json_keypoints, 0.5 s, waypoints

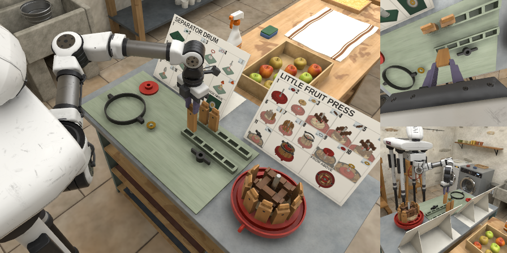R 698 15 183, 0 0 -100, -10 -100 0, 29. Base. Camera 157 -489 931, 48 45 -75, 70 -71 2
{"arm": {"points": [697.2, 15.2, 303.2, 700.1, 39.9, 183.3, 695.3, -8.9, 183.1]}, "base": [0.0, 0.0, 0.000]}

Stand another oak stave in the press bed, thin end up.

{"arm": {"points": [730.3, -103.3, 332.4, 739.0, -96.8, 212.5, 722.6, -108.3, 212.3]}, "base": [-0.1, -0.1, 0.000]}
